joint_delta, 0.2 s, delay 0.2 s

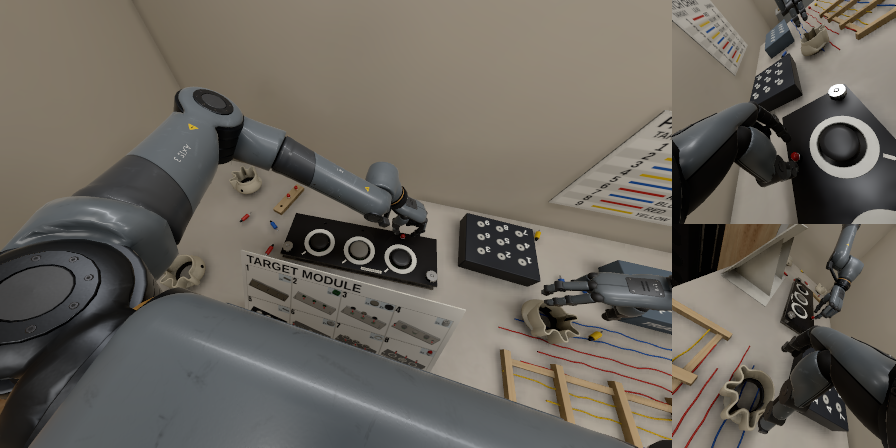R joints 45 103 -91 85 -24 64 53, 391 -469 133, 0 0 -100, 8 100 0, 96, tips 17 -13 122, 29 102 125, 6 107 125, -13 40 67. L joints 79 38 -102 101 67 -23 17, 510 -77 82, -1 0 -100, -28 96 0, 18, tips 17 -23 123, 26 -70 125, 6 -44 73, -13 -41 64. Torso joints 721. Base. Head 17 57. Camera 117 20 662, 52 16 -84, 29 -96 0

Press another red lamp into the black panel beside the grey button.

R500501500501499499501500t500500500i501504498m500500500r500500500 L514546492527547511451501t500500500i500500500m500500501r500501503 B500500500
